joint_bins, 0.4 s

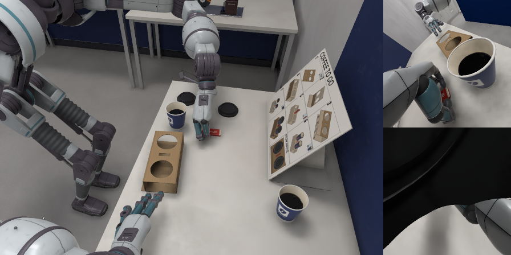R joints 48 60 -1 81 107 -98 -93, 619 -565 825, 14 18 -98, -3 98 17, 35, tips 72 128 92, 38 177 120, 6 189 126. L joints 112 29 -95 100 83 -44 -20, 697 -104 800, 14 1 -99, -6 100 0, 24, tips 24 -28 133, 25 -89 134, 9 -54 93. Torso joints 370. Camera 792 -825 1521, -14 71 -69, 98 20 0

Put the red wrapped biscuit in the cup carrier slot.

128 128 128 128 128 128 128 75 128 128 128 128 128 128 128 128 128 128 128 128 128 128 128 128 36 128 125 128 128 132 127 128 128 128 128
